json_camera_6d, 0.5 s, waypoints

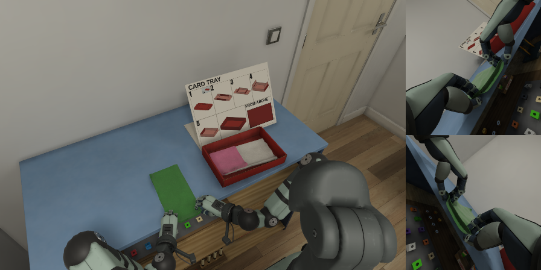R -9 278 1003, -47 37 80, -69 -72 -8, 10, tips 13 30 104, 18 52 105, 3 53 105, -11 48 102. L -103 313 969, -1 19 98, 1 98 -19, 6, tips 13 -35 103, 18 -52 105, 3 -54 105, -11 -50 103. Base. Camera 911, 0 -71 -71
{"right": {"position": [-0.009, 0.278, 1.003], "rotation": [-0.546, 0.593, -0.591, -0.693, -0.717, -0.079], "gripper": 0.010, "thumb": [0.013, 0.030, 0.104], "index": [0.018, 0.052, 0.105], "middle": [0.003, 0.053, 0.105], "ring": [-0.011, 0.048, 0.102]}, "left": {"position": [-0.103, 0.313, 0.969], "rotation": [1.000, -0.005, 0.013, 0.007, 0.982, -0.187], "gripper": 0.006, "thumb": [0.013, -0.035, 0.103], "index": [0.018, -0.052, 0.105], "middle": [0.003, -0.054, 0.105], "ring": [-0.011, -0.050, 0.103]}, "base": [0.000, 0.000, 0.000]}

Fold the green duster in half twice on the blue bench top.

{"right": {"position": [-0.010, 0.280, 1.005], "rotation": [-0.546, 0.594, -0.591, -0.696, -0.714, -0.075], "gripper": 0.016, "thumb": [0.013, 0.026, 0.105], "index": [0.018, 0.054, 0.105], "middle": [0.003, 0.054, 0.106], "ring": [-0.010, 0.053, 0.102]}, "left": {"position": [-0.104, 0.316, 0.971], "rotation": [1.000, -0.004, 0.014, 0.007, 0.981, -0.195], "gripper": 0.009, "thumb": [0.013, -0.030, 0.104], "index": [0.018, -0.051, 0.105], "middle": [0.003, -0.053, 0.105], "ring": [-0.011, -0.048, 0.102]}, "base": [0.000, 0.000, 0.000]}
